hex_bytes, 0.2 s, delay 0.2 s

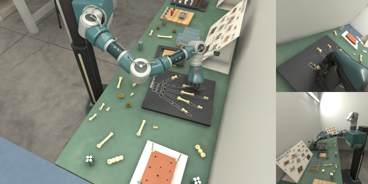R 316 856 666, 10 100 0, -6 1 -100, 0, tips 19 36 106, 20 53 108, 7 45 63, -10 43 56, -22 42 51. Base. Camera 877, -1 80 60, 100 1 0

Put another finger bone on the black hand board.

800800800800800800FFF7FF7F38017F780D80B8007FE8118037F08208047FE81C800800800
